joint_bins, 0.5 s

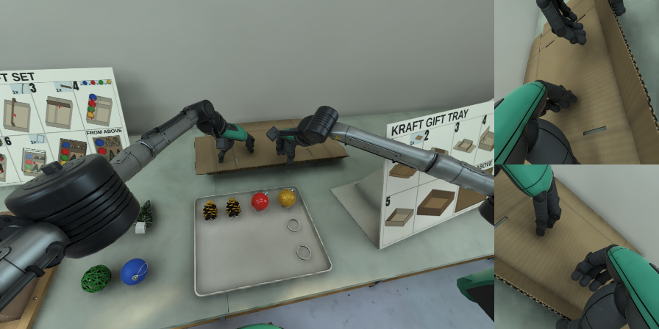R joints 61 60 -63 104 -135 62 -131, 560 -260 42, 0 0 -100, 100 -3 0, 53, tips 15 10 125, 21 78 125, 4 77 125, -12 77 122, -28 79 109. L joints 81 -13 -75 20 95 -51 -57, 635 -120 15, 11 1 -99, -25 97 -2, 96, tips 16 10 122, 21 -103 125, 4 -104 125, -12 -104 122, -28 -101 104. Torso joints 231. Base. Head -14 38. Camera 139 -19 484, 67 -19 -71, -24 -97 3

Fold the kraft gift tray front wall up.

128 128 128 128 128 128 128 73 129 145 126 128 121 127 128 124 127 128 124 128 128 122 128 128 128 128 128 128 128 128 254 128 128 128 128 128 128 128 129 129 128 128 128 128 128 128 128 128 128 128 128 128
